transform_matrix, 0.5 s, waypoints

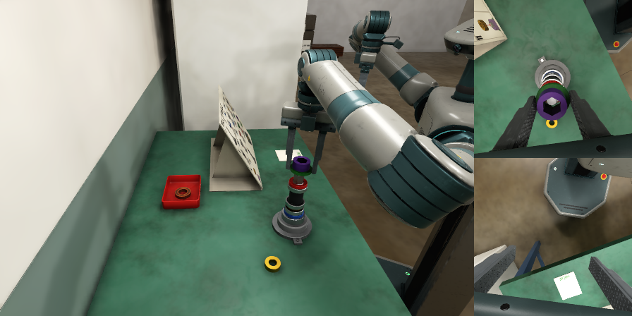R 338 -155 273, 0 0 -100, 0 100 0, 128. L 430 353 218, 0 0 -100, -99 -14 0, 57. Base. Camera 321 998 616, 36 -78 -51, -90 -43 1
right matrix: -1.000 0.000 -0.002 0.338 0.000 1.000 -0.002 -0.155 0.002 -0.002 -1.000 0.273; gripper: 0.128
left matrix: 0.137 -0.991 0.003 0.430 -0.991 -0.137 0.000 0.353 0.000 -0.003 -1.000 0.218; gripper: 0.057
base: 0.000 0.000 0.000

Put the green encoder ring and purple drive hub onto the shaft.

right matrix: -1.000 0.000 -0.002 0.339 0.000 1.000 -0.002 -0.155 0.002 -0.002 -1.000 0.273
left matrix: 0.136 -0.991 0.003 0.430 -0.991 -0.136 0.000 0.353 0.000 -0.003 -1.000 0.188; gripper: 0.047
